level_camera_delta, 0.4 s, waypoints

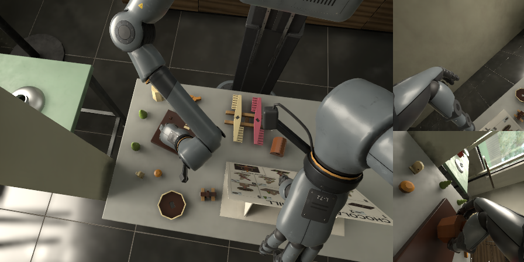R -87 877 267, 18 91 38, -89 -1 45, 52, tips 17 11 124, 27 80 125, 6 80 124, -13 42 57. L 126 460 2, 0 100 0, 27 0 96, 96, tips 17 13 122, 29 -106 123, 6 -107 125, -18 -107 121. Base. Camera 957, -2 95 31, 100 2 0

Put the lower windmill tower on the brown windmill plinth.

R504499504495502501485t502522497i499488498m500489498r500499500 L500500500 B500500500
